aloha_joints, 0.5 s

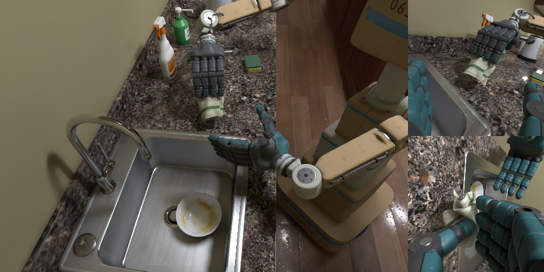R joints 9 50 81 -79 65 111, 559 -382 992, 49 68 -55, 33 44 83, 1, tips 0 -16 179, 43 10 184, 14 10 184, -14 10 184, -43 10 184. L joints 45 -5 33 89 -74 -1, 592 -167 991, 0 -99 -11, -97 -2 23, 156, tips 0 97 180, 43 -93 183, 14 -93 183, -14 -93 183, -43 -93 183. Torso joints 630. Camera 974 258 1650, -32 -56 -77, -81 58 -8
[0.786, -0.079, 0.569, 1.558, -1.298, -0.020, 1.00, 0.000, 0.097, 0.180, 0.043, -0.093, 0.183, 0.014, -0.093, 0.183, -0.014, -0.093, 0.183, -0.043, -0.093, 0.183, 0.150, 0.867, 1.413, -1.385, 1.140, 1.930, 0.00, 0.000, -0.016, 0.179, 0.043, 0.010, 0.184, 0.014, 0.010, 0.184, -0.014, 0.010, 0.184, -0.043, 0.010, 0.184, 0.630]

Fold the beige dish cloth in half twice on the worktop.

[0.786, -0.080, 0.569, 1.557, -1.298, -0.020, 1.00, 0.000, 0.097, 0.180, 0.043, -0.093, 0.183, 0.014, -0.093, 0.183, -0.014, -0.093, 0.183, -0.043, -0.093, 0.183, 0.151, 0.852, 1.318, -1.347, 1.155, 1.824, 0.00, 0.000, 0.003, 0.171, 0.043, 0.001, 0.180, 0.014, 0.001, 0.180, -0.014, 0.001, 0.180, -0.043, 0.001, 0.180, 0.630]
